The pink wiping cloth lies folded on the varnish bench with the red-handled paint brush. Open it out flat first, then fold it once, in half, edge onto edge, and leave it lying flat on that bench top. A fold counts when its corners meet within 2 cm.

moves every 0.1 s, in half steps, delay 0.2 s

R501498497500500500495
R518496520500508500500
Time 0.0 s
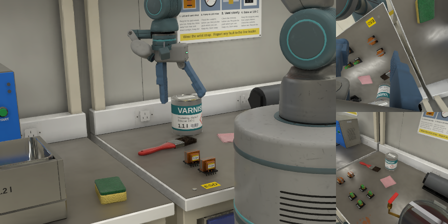C514 R497570565500600500404500529090e544432529

R542494554500522500489
R561492580501532502500
R567492586500536500495
R567492586502536499500
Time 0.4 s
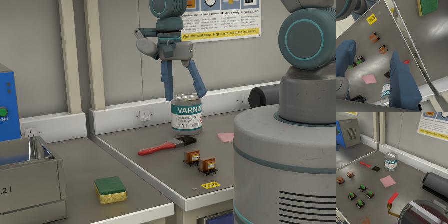C514 R504570575499600500409500541079e548432533

R564492585502536499494
R566492584503534498500
R567492586503534498495
R567492586502534499500
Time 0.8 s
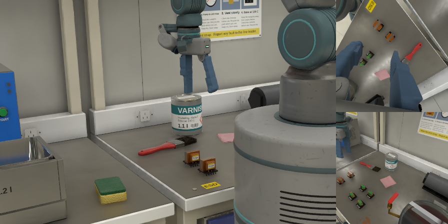C514 R515569591499600500421499561068e552433539

R567492586502536499494
R565494587502536499500
R564494585502536499495
R566492584502534499500
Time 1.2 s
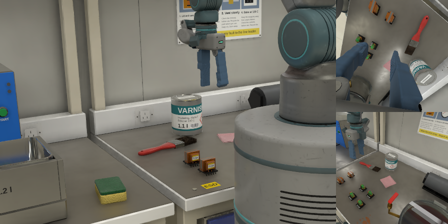C514 R530568611499600500440499580057e558436550

R566492584502534499494
R567492586502534499500
R565492587503536498500
R566492584503536498500
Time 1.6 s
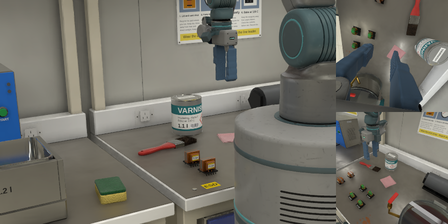C514 R542567627499600500459499591046e562439557

R565492583502534499500
R550494564502526499500
R524496530
hold
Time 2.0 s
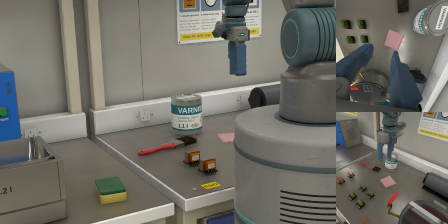C514 R555566645499600501483499599046e568445567

hold
hold
hold
hold
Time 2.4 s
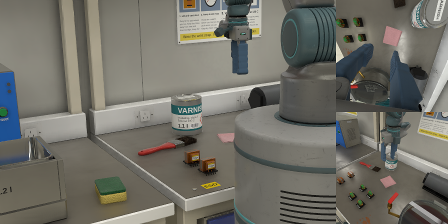C514 R557565647500600501486499599046e569447569

R502496496
hold
R502496496
R502496496
hold
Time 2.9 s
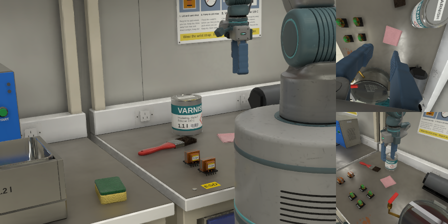C514 R557565647500600501485499599046e569447569

hold
R501504497e500510504
R501514497e500520504
R501526497e502532503
R501536497e502542503
R501546497e501550506
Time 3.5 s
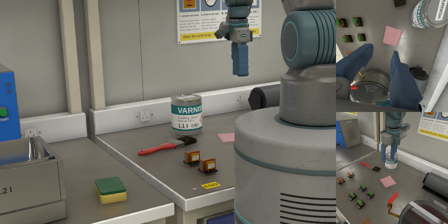C514 R557569647500600502485499599046e569450569

R502554496e500552509
R502548496e501550506
R502542499e502548503
R502542499e500548504
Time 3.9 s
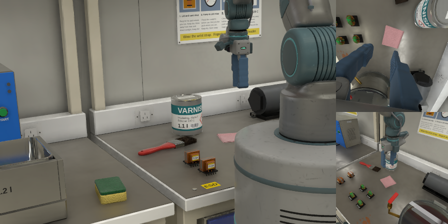C514 R557579647500600501485499599046e569459569

R501540497e500546504
R501540497e500546504
R501536497e501544502
R501540497e502546503
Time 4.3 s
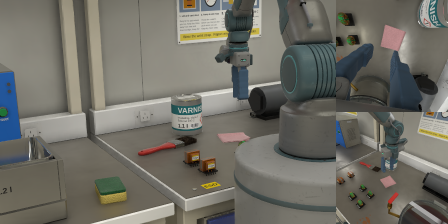C514 R557588647500600501485499599046e569468569

R501538497e501546502
R501542497e500548504
R502542499e500548504
R502540499e502546503
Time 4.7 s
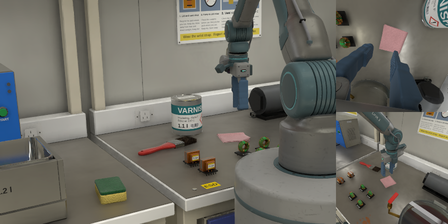C514 R557596647500600501485499599046e569475569

R501540497e502546503
R501538497e501546502
R501540497e501548502
R502540499e501548502
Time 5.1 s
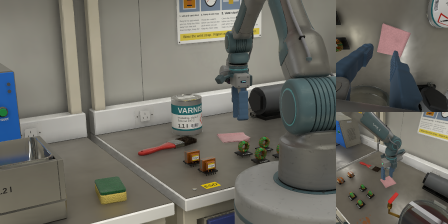C514 R557606647500600501485499599046e569487569

R501538497e501546502
R501528497e502540499
R501516497e502528499
hold
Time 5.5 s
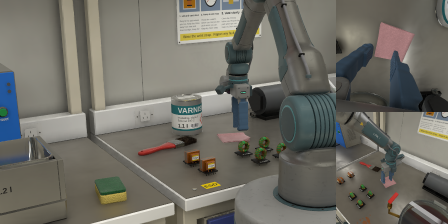C514 R557614647500600501485499599046e569493569

hold
hold
R501502497
R501506497
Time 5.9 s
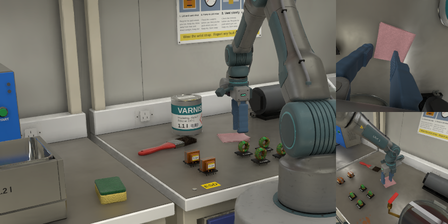C514 R557615647500600502485498599046e569497568

R501510497
R502512496
R502510496
R502510499
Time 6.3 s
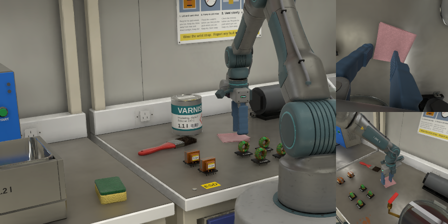C514 R557617647500600501485499599046e569497569

R500508500
R502510499
R501508497
R501510497
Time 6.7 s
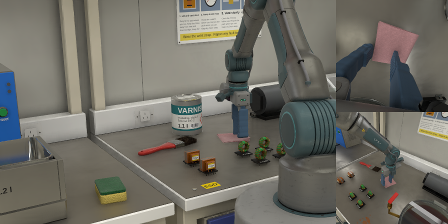C514 R557619647500600501485499599046e568498570

R501510497
R501510497
R501498497
hold
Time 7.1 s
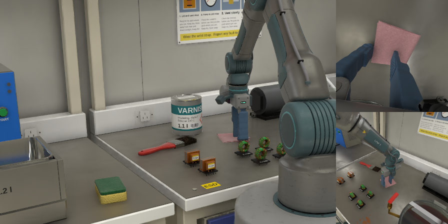C514 R557621647500600502485498599046e568499571

hold
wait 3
R502502499511500503500
R500504500518500504500
R501504497515500503500
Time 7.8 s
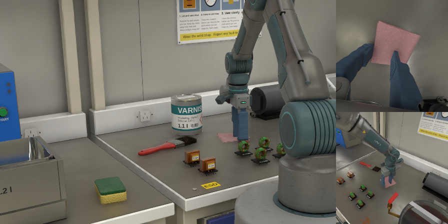C514 R557621647500600501485499599046e568499571

hold
hold
hold
hold
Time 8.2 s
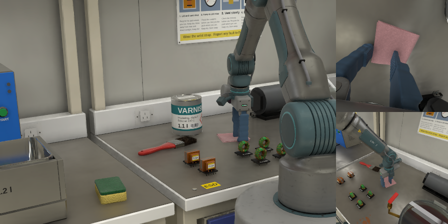C514 R557621647498599511486489598046e569496568

R501506497497500499500
R501506497493500499496
hold
R501506497497500499492
hold
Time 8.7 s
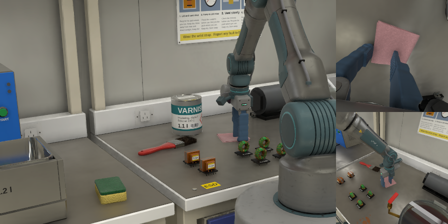C514 R557621647499600508486492599046e569497569

R501506497500500500496
hold
R501506497503500501496
hold
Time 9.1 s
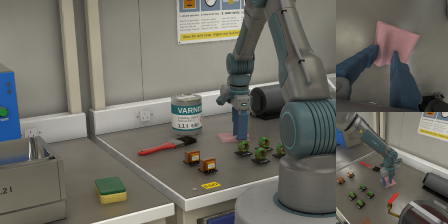C514 R557621647499600508486492599034e569497569

R501506497504500500496
R501506497505500502500
R501506497505500502496
R501506497507500501500
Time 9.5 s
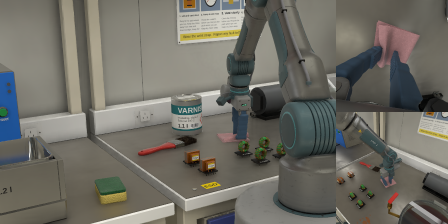C514 R557621647499599510486489598026e569497569

R501506497508500502500
R500506496505500502500
hold
hold
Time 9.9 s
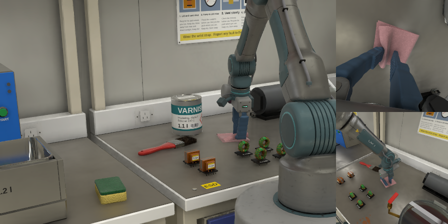C514 R557621648497599516486484598022e569495567

R501506497500500500500
hold
R501506497500500500495
R501506497505500502500
R500506496510500501491
R502506495515500503500
